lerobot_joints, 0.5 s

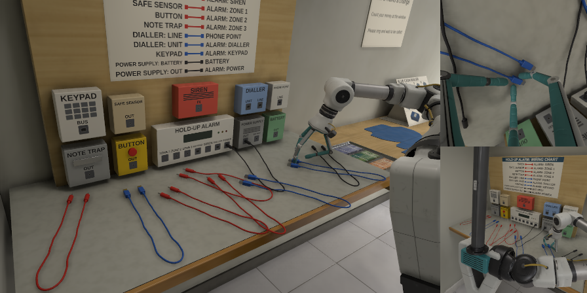R joints 132 71 -109 119 -84 74 -164, 539 -232 12, 29 17 -94, 81 48 34, 26, tips 0 -19 167, 17 10 199, -17 10 200. Torso joints 174. Base. Camera -26 717 495, 67 -63 -39, -67 -74 5
{"j1.pos": 132.3, "j2.pos": 71.4, "j3.pos": -109.1, "j4.pos": 118.9, "j5.pos": -84.4, "j6.pos": 73.7, "j7.pos": -163.5, "grip.pos": 15, "thumb_x.pos": 0.0, "thumb_y.pos": -19.0, "thumb_z.pos": 167.3, "index_x.pos": 17.1, "index_y.pos": 10.3, "index_z.pos": 199.5, "middle_x.pos": -17.2, "middle_y.pos": 9.7, "middle_z.pos": 199.9, "t1.pos": 174.3, "forward.pos": 0.0, "left.pos": 0.0, "turn_left.pos": 0.0}

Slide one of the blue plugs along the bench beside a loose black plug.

{"j1.pos": 132.2, "j2.pos": 71.5, "j3.pos": -109.2, "j4.pos": 119.2, "j5.pos": -84.6, "j6.pos": 73.5, "j7.pos": -163.2, "grip.pos": 14, "thumb_x.pos": 0.0, "thumb_y.pos": -18.6, "thumb_z.pos": 167.5, "index_x.pos": 14.6, "index_y.pos": 8.3, "index_z.pos": 200.0, "middle_x.pos": -14.2, "middle_y.pos": 8.1, "middle_z.pos": 199.9, "t1.pos": 174.3, "forward.pos": 0.0, "left.pos": 0.1, "turn_left.pos": 0.0}
